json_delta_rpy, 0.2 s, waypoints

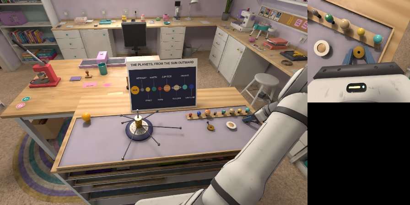R 499 -455 25, 44 23 -87, 47 -88 0, 34. Base. Camera 6 141 658, 73 -8 -67, -11 -99 0

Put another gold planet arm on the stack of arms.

{"arm": {"position": {"x": 0.2, "y": -0.2, "z": 21.0}, "rotation": {"roll": 0.0, "pitch": 0.0, "yaw": 0.5}, "grip": 0.00}, "base": {"forward": 0.3, "left": 0.1, "turn_left": 0.0}}
